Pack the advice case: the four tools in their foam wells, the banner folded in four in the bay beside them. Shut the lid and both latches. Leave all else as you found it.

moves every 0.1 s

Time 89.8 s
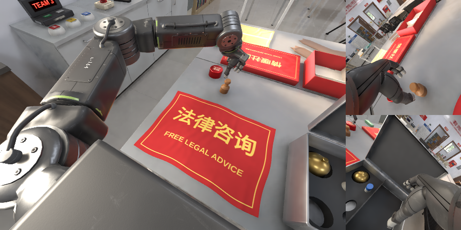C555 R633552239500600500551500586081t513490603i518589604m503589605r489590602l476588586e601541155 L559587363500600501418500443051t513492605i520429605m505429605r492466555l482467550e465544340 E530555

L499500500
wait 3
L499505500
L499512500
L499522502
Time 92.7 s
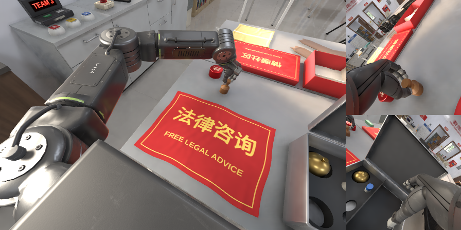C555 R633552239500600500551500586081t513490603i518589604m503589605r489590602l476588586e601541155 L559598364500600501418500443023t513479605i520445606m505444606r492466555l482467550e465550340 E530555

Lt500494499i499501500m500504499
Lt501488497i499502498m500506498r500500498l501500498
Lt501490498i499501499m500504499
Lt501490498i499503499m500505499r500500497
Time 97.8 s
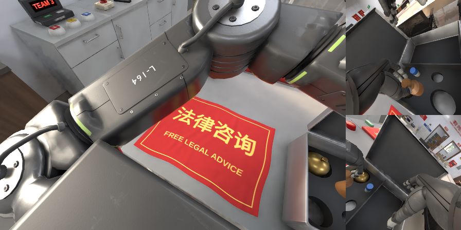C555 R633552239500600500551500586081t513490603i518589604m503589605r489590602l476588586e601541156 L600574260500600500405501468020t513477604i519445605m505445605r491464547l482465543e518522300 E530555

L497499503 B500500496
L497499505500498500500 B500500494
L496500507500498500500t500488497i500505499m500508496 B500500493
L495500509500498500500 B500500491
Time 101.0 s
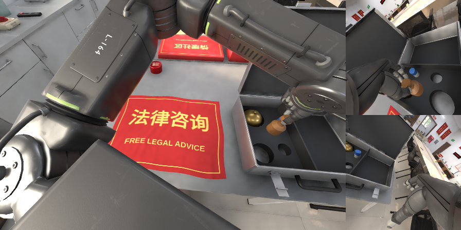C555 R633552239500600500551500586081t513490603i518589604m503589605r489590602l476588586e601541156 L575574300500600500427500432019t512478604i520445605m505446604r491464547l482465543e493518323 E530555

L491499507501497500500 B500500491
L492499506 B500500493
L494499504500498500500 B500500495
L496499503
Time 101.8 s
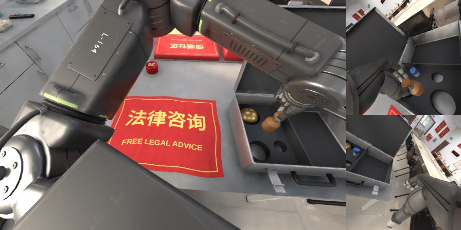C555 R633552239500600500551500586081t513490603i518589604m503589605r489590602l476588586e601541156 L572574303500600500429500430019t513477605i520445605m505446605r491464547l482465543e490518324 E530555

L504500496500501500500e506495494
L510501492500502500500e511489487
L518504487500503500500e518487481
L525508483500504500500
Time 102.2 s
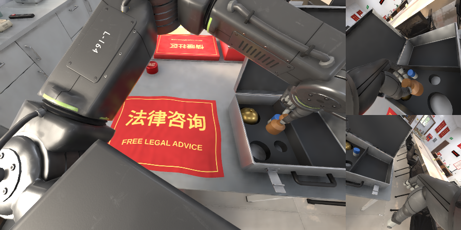C555 R633552239500600500551500586081t513490603i518589604m503589605r489590602l476588586e601541156 L576575300500600500427500431019t513477605i520445605m505446605r491464547l482465543e493515321 E530555

L529513482500505499500e529513487
L530518483500505499500e530528493
L526524485e528537497
L521529488e525542499
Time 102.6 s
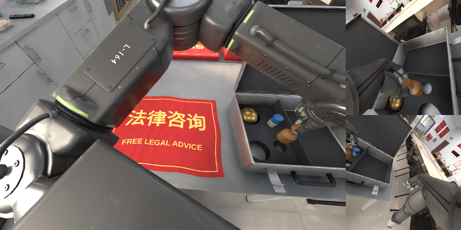C555 R633552239500600500551500586081t513490603i518589604m503589605r489590602l476588586e601541156 L586581295500600500424500435019t513477605i520445605m505446605r491464547l482465543e502521318 E530555

L513528492e518536500
L506523495
L501514498
L499507499
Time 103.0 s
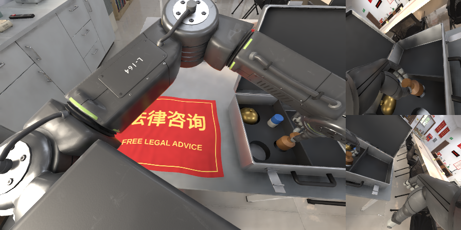C555 R633552239500600500551500586081t513490603i518589604m503589605r489590602l476588586e600541156 L588588293500600500424500435019t513477605i520445605m505446605r491464547l482465543e506530318 E530555

hold
hold
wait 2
L498500500
L498502500
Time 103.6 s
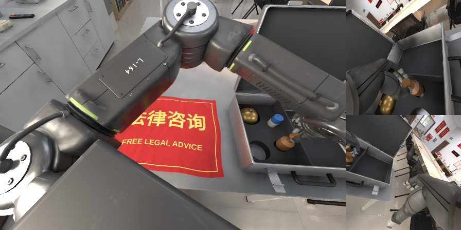C555 R633552239500600500551500586081t513490603i518589604m503589605r489590602l476588586e600541156 L588588293500600500424500435019t513477605i520445605m505446605r491464547l482465543e506531318 E530555

L498504500
L498505500
L498506499
L499507499e502509501
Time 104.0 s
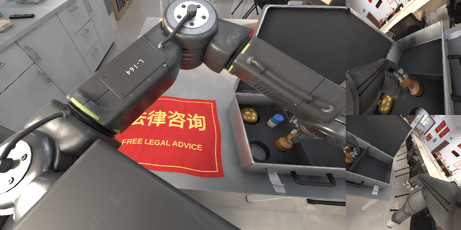C555 R633552239500600500551500586081t513490603i518589604m503589605r489590602l476588586e600541156 L588590293500600500424500435019t513477605i520445605m505446605r491464547l482465543e506531319 E530555

L499507499e502512502
L499507500t502488497i499506499e502514502
L499506500e502514502
L499507500
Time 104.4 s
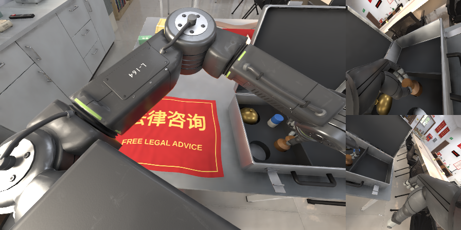C555 R633552239500600500551500586081t513490603i518589604m503589605r489590602l476588586e600541156 L588593293500600500424500435019t513477605i520445605m505446605r491464547l482465543e507535319 E530555

L499507500
L499507500
L499507500
L499507500
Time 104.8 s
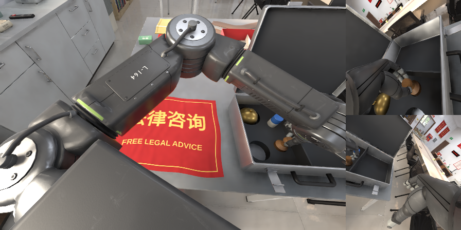C555 R633552239500600500551500586081t513490603i518589604m503589605r489590602l476588586e600541156 L588595294500600500424500435019t513477605i520445605m505446605r491464547l482465543e507538320 E530555

L498507500
L499507500
L499499500
hold
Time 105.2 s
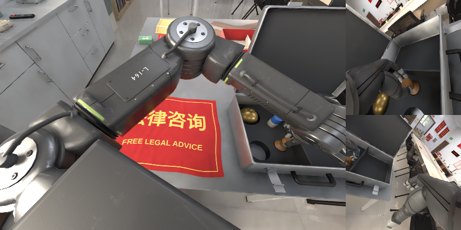C555 R633552239500600500551500586081t513490603i518589604m503589605r489590602l476588586e601541156 L589596294501600500424501435019t513478605i520446605m505446604r491464547l482465543e508539320 E530555

hold
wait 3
Lt500488497i499505498m500505498
Lt500495499i499502499m500502499
L499500499t500501500i500499500m500499500
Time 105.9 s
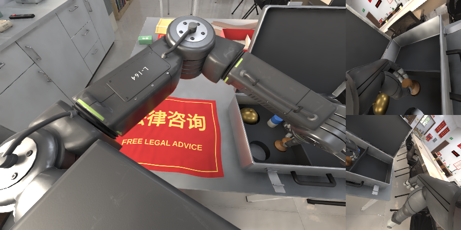C555 R633552239500600500551500586081t513490603i518589604m503589605r489590602l476588586e600541156 L588596294500600500424500435020t513478605i520445605m505446605r491464547l482465543e507539320 E530555

Lt500501500
Lt500501500i500498500m500498500
L498500500t500502500i500497500m500498500
Lt500504500i500496500m500496500
Li500495500m500495500r500501504l501502502
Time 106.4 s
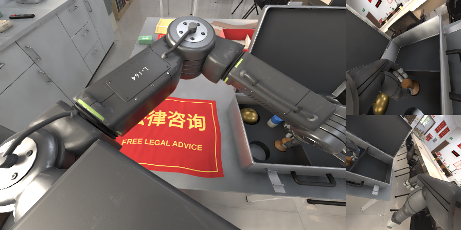C555 R633552239500600500551500586081t513490603i518589604m503589605r489590602l476588586e600541156 L588596294500600500424500435026t513481605i520442605m505443605r491464547l482465543e507539320 E530555

Li500497500r500501503l501502503
Lt500500499r500502506l500501504
Lr500500503l500500503
Lr500500503l500500502
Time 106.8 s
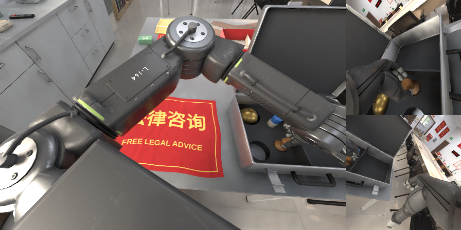C555 R633552239500600500551500586081t513490603i518589604m503589605r489590602l476588586e600541156 L588596294500600500424500435031t513483604i520439605m505439605r491466552l482467547e507539320 E530555

hold
Lr500500502l500500501
Ll500500501
Ll501500501
Ll501500501
Lr500501501
L499492499l500500501
L499481499
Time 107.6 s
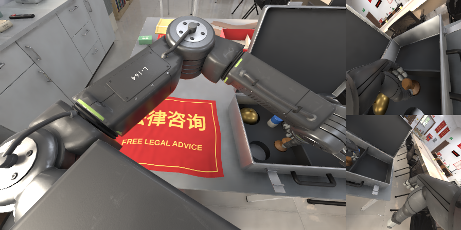C555 R633552239500600500551500586081t513490603i518589604m503589605r489590602l476588586e600541156 L588596294500600500424500435031t513483604i520439605m505439605r491466555l482467549e507539320 E530555

L493466503
L484456509500499500500e483472507
L471455516e471457510
L460461522500498500500e461448510
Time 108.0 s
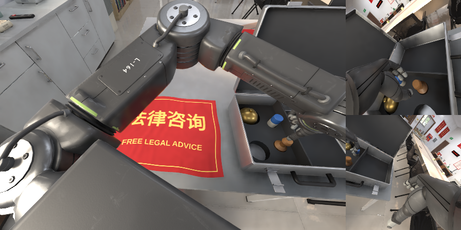C555 R633552239500600500551500586081t513490603i518589604m503589605r489590602l476588586e600541156 L585584296501600500424501435031t513483604i520439605m505439605r491466556l482467550e502531322 E530555

L463473519e464453506
L474485513499498501500
hold
hold
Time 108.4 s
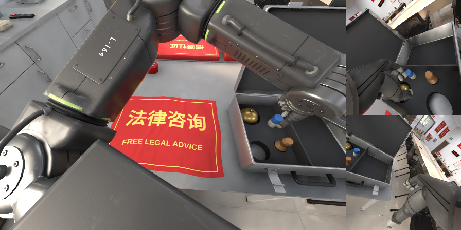C555 R633552239500600500551500586081t513490603i518589604m503589605r489590602l476588586e601541156 L576578301501600500426500433031t513483604i520439605m505439605r491466556l482467550e494519324 E530555

L498499500
hold
hold
hold
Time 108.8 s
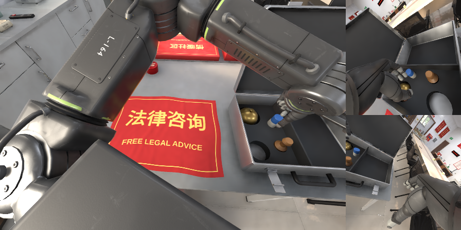C555 R633552239500600500551500586081t513490603i518589604m503589605r489590602l476588586e601541156 L575578301500600499426500433031t513483604i520439605m505439605r491466556l482467550e493519324 E530555

L482497510500498500500t499505500i500495500m500495500e485486501
L466495521500496500500t499510500i500489500m500489500e468481507
L452493531501495500500t500515500i500485500m500485500e453475509
L447493536500494500500t500517500i500483500m500483500e447478510
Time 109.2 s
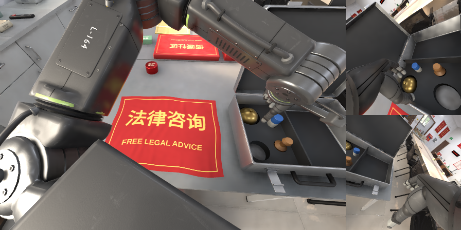C555 R633552239500600500551500586081t513490603i518589604m503589605r489590602l476588586e600541156 L566576307500600500428500430056t513495604i520426605m505426605r491466556l482467550e485514325 E530555

L446495538500494500500t500517500i500484500m500483501e444484510
L446496538500494500500t500512499m500488500e442493512
L446498539500494500500t500506499i500495499m500494500e441501512
L445500540500495501500e440506511
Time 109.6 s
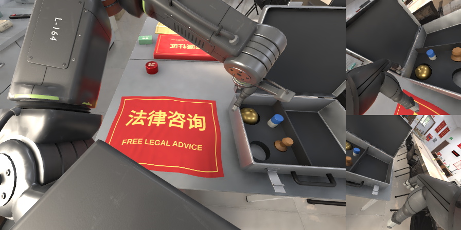C555 R633552239500600500551500586081t513490603i518589604m503589605r489590602l476588586e601541156 L550575320501600500433501426081t512509604i520413605m505412605r491466556l482467550e467511329 E530555

L445502540500495501500e440509508
L445503540500495501500e440512505
L446503540500495501500e441515502
L448503540500495501500e441521501
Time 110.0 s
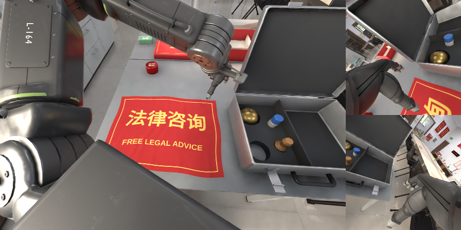C555 R633552239500600500551500586081t513490603i518589604m503589605r489590602l476588586e601541155 L533576333501600500437500423081t512509603i520412604m505412605r491466556l482467550e448514331 E530555

L448504542500495500500
L448507544500495500500
L448507545500495500500
L449507545500495501500
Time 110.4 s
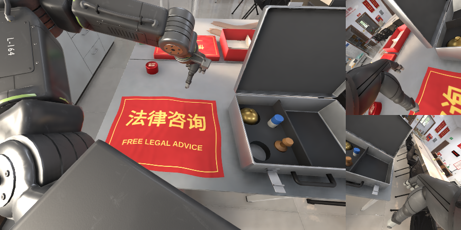C555 R633552239500600500551500586081t513490603i518589604m503589605r489590602l476588586e601541155 L517578347501600499441500419081t512509603i520412604m505412605r491466556l482467550e430523330 E530555

L451507545501494501500e459521487
L453507546501495501500e465519487
L454507547501495500500e470518487
L454506547500495500500
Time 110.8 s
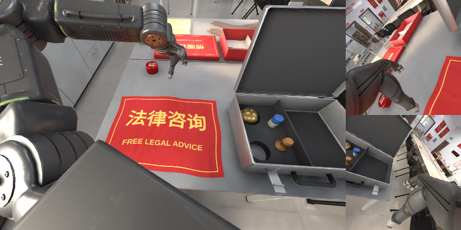C555 R634552239500600500551500586081t513490603i518589604m503589605r489590602l476588586e601541155 L503581362500600500445500416081t512509603i520412604m505412605r491466556l482467550e417529326 E530555

L454507548500495500500
L455507548500495500500
L456509549501495501500
L458510550501496501500
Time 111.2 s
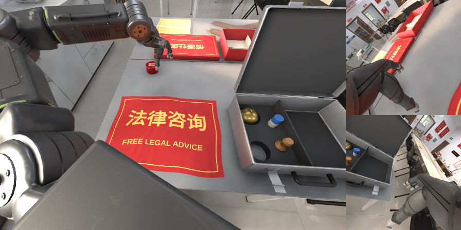C555 R634552239500600500551500586081t513490603i518589604m503589605r489590602l476588586e601541155 L489583377500600499450499414081t512509603i520412604m505412605r491466556l482467550e410535323 E530555

L460512553501496501500e498506500
L463514554501496500500e503507504
L466519554501496500500e508508508
L471524550501496500500
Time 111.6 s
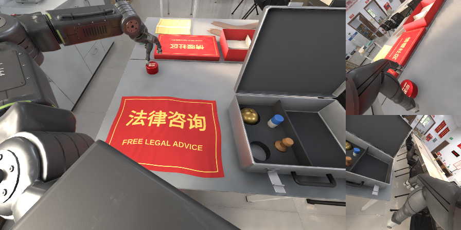C555 R634552239500600500551500586081t513490603i518589604m503589605r489590602l476588586e601541155 L478588394500600499453499412081t512509603i520412604m505412605r491466556l482467550e410538324 E530555

L478525539
L486523526
L493515513
L497508505501499500500
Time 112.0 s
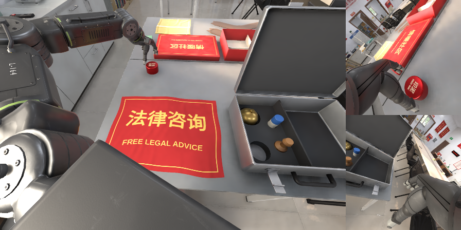C555 R633552239500600500551500586081t513490603i518589604m503589605r489590602l476588586e601541155 L473595403500600499455499411081t512509603i520412604m505412605r491466556l482467550e413540326 E530555

hold
hold
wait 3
L500499499
L501498499
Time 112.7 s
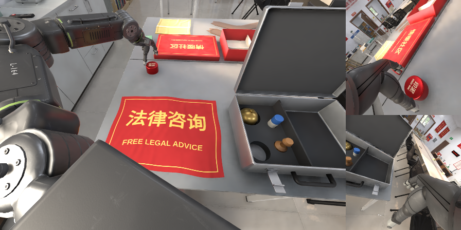C555 R633552239500600500551500586081t513490603i518589604m503589605r489590602l476588586e601541155 L473596403500600500455500411081t512509603i520412604m505412605r491466556l482467550e414540327 E530555

hold
hold
hold
hold
L499506499
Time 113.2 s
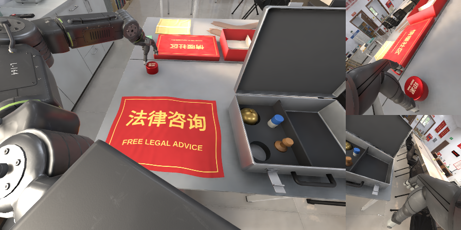C555 R633552239500600500551500586081t513490603i518589604m503589605r489590602l476588586e601541155 L474595403500600500455500411081t512509603i520412604m505412605r491466556l482467550e414540327 E530555

L499512499
L499521499
L500526499
L500525499
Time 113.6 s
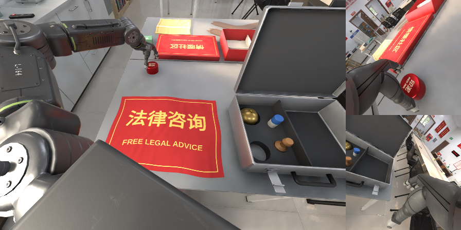C555 R634552239500600500551500586081t513490603i518589604m503589605r489590602l476588586e601541155 L474602403500600500455500411081t512509603i520412604m505412605r491466556l482467550e414542327 E530555

L500520499
L500512499
hold
hold
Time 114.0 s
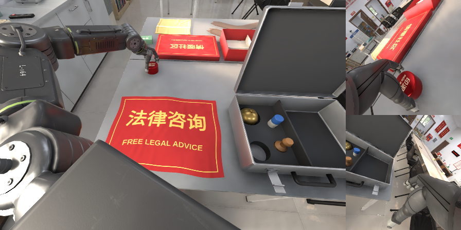C555 R633552239500600500551500586081t513490603i518589604m503589605r489590602l476588586e601541155 L474606403500600500455500411081t512509603i520412604m505412605r491466556l482467550e415543328 E530555

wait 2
Lt500493501i500505501m500502500
Lt500491501i500508501m500505500
hold
Lt500494500i500505500m500505500
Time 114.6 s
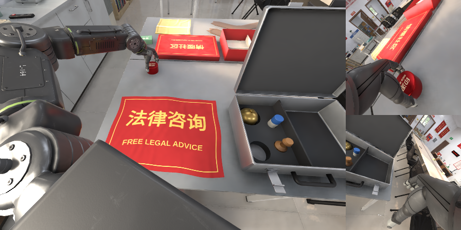C555 R633552239500600500551500586081t513490603i518589604m503589605r489590602l476588586e601541155 L474606403500600500455500411071t513501604i520419606m505416605r491466556l482467550e415543328 E530555

Lt500495500i500504500m500505500
Lt500495500i500504500m500505500
Lt500493500i500505500m500505500
Lt500494500m500505500
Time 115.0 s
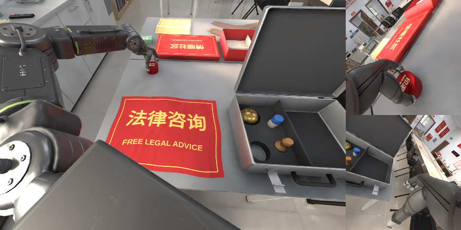C555 R633552239500600500551500586081t513490603i518589604m503589605r489590602l476588586e601541155 L474606403500600500455500411060t513495604i520424605m505422605r491466556l482467550e415543328 E530555

Lt500499500i500499500m500505500
Lt500497500i499501500m500501500
Lt500491500i499505500m500503500r500500498l501500499
Lt501484499i499508500m500506499l501500498
Lt501483499m500507499r500500497
Lt501483499i499509500m500508499l501500498
Lr500500498l501500498
L499497499r500500498l500500498
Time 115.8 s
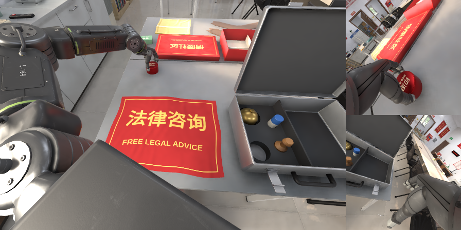C555 R633552239500600500551500586081t513490603i518589604m503589605r489590602l476588586e601541155 L474606403500600500455500411057t513494604i520425605m505423605r491467552l483467547e415543328 E530555

L500488497r500500498l500500498
L503477494
L510466487500501500500r500500498l500499498
L517460479500503500500e495488495
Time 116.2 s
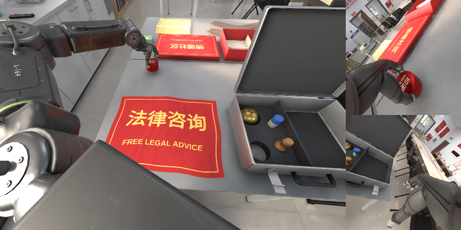C555 R633552239500600500551500586081t513490603i518589604m503589605r489590602l476588586e601541155 L475599401500600500455500411057t513494605i520425605m505423605r492467550l482466545e414542327 E530555

L525463468500504500500e494488494
L530471460500505500500r500499498l500499499e495490495
L533479453500505500500e497490496
L536484450500505500500
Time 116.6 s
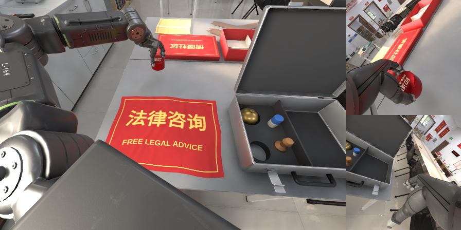C555 R633552239500600500551500586081t513490603i518589604m503589605r489590602l476588586e601541155 L485590389500600500451500413057t513494605i520425605m505423605r492466548l482465543e412539325 E530555

L538487449500504500500
L539489449499504500500
L539491448499504500500
L540491448499504500500
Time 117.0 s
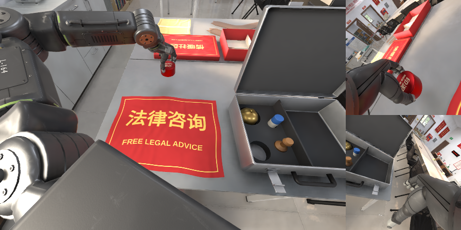C555 R634552239500600500551500586081t513490603i518589604m503589605r489590602l476588586e601541155 L497587373500600500447500415057t513494605i520425605m505423605r492466548l482465543e413536326 E530555

L540491448500505500500e519486509
L540491449500505500500e522483510
L539490449499505499500
L538490448499505499500t500483498i500509500r500499499
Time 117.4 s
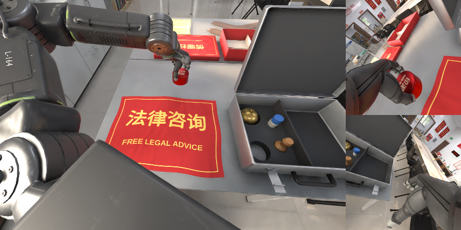C555 R633552239500600500551500586081t513490603i518589604m503589605r489590602l476588586e601541155 L509584357500600500443500418057t513494604i520425605m505424605r492466548l482465543e420532329 E530555

L538490448499506499500
L538490448500506500500e536480510
L537491448500506500500e540479509
L537492448500506500500e543479508
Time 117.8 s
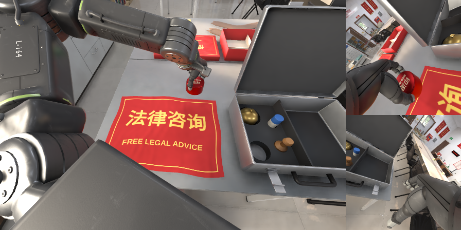C555 R633552239500600500551500586081t513490603i518589604m503589605r489590602l476588586e601541155 L522581341500600501438500422057t512493604i521425605m505423605r492465547l482465543e431526332 E530555

L536493448499506500500e546481506
L537494448499506500500e549482505
L537495449499506500500e552483502
L538496450500506499500e555477496
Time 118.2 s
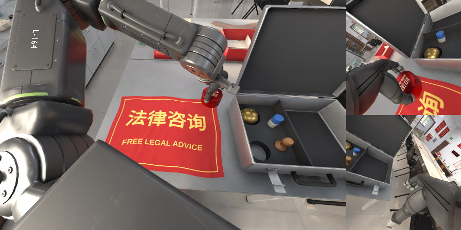C555 R633552239500600500551500586081t513490603i518589604m503589605r489590602l476588586e601541155 L534579324500600500433500426057t512493604i521425605m505423605r492465547l482465543e446519333 E530555

L539496451500506499500e557473490
L540496452500506499500e558475487
L541496454499506500500e558482486
L542498456499505500500e558489485
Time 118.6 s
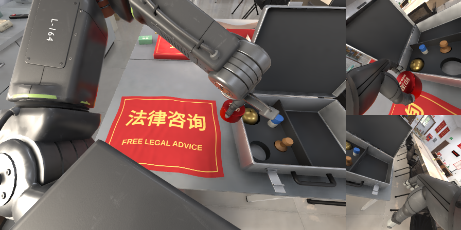C555 R633552239500600500551500586081t513490603i518589604m503589605r489590602l476588586e601541156 L547578310500600500428500430057t512493604i521425605m505423605r492465547l482465543e464512330 E530555

L544500457499505500500e559495483
L545503457500504499500e559499481
L545507458500504499500e558503479
L543514460500504499500t502484499i498509500r500499500e556508478
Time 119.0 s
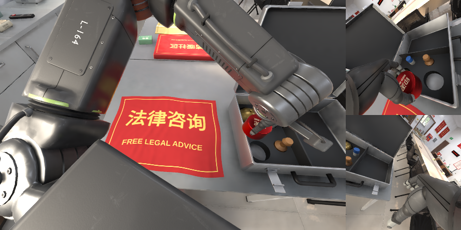C555 R633552239500600500551500586081t513490603i518589604m503589605r489590602l476588586e601541156 L561580296499600500425499433057t512493604i521425605m505423605r492465547l482465543e483511324 E530555

L534528469
L524541479
L513542489
L505535495
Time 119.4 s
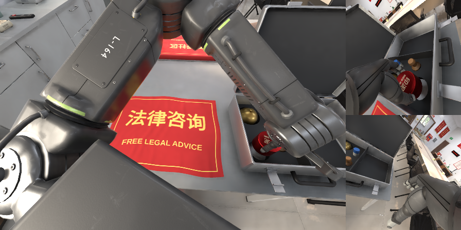C555 R633552239500600500551500586081t513490603i518589604m503589605r489590602l476588586e600541156 L569591290499600500424499435057t513494604i520425605m505424605r492464547l482465543e497516320 E530555

L501522498
hold
hold
hold
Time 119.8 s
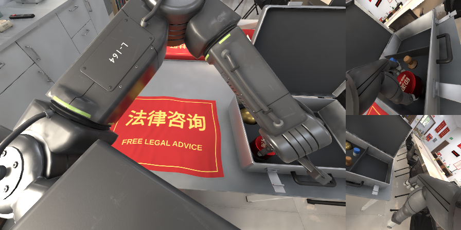C555 R633552239500600500551500586081t513490603i518589604m503589605r489590602l476588586e600541156 L569595289500600500424500435057t513494604i520425605m505424605r492464547l482465543e499520320 E530555

L498500500
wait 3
L499499500
hold
Lt500483499m501508500
L498499501
hold
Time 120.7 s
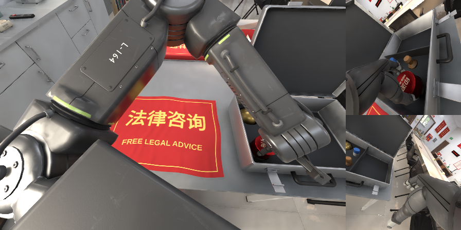C555 R633552239500600500551500586081t513490603i518589604m503589605r489590602l476588586e600541156 L569596289500600500424500435057t512494605i520425605m505424605r492464547l482465543e499520320 E530555

hold
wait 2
L499500499
L499502499
L499503499
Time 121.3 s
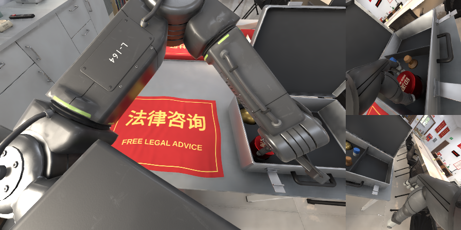C555 R633552239500600500551500586081t513490603i518589604m503589605r489590602l476588586e600541156 L569596289500600500424500435057t512494605i520425605m505423605r492464547l482465543e499520320 E530555

L499505500
L499505500
L499506500
L499507499e502509503
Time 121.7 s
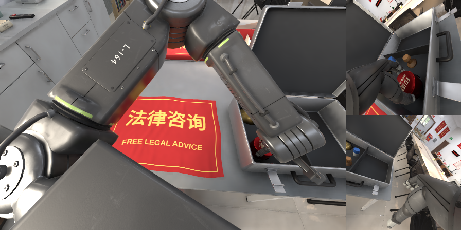C555 R633552239500600500551500586081t513490603i518589604m503589605r489590602l476588586e600541156 L569598290500600500424500435057t512494605i520425605m505423605r492464547l482465543e500521320 E530555

L498508500
L498508500
L498507500
L499507499e502510503
